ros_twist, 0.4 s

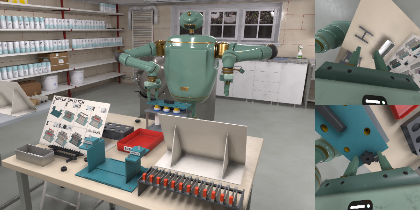R 326 -165 208, -1 2 -100, 88 -47 -1, 54. L 342 324 299, 0 0 -100, 96 30 0, 40. Base. Camera 1939 570 663, -88 -38 -27, -40 92 1

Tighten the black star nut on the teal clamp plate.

right_twist: {linear: {x: 0.001, y: -0.001, z: 0.000}, angular: {x: 0.00, y: 0.00, z: 0.01}}
right_gripper: {position: 0.048}
left_twist: {linear: {x: 0.000, y: 0.000, z: 0.000}, angular: {x: 0.00, y: 0.00, z: 0.00}}
left_gripper: {position: 0.040}
cmd_vel: {linear: {x: 0.000, y: 0.000}, angular: {z: 0.000}}
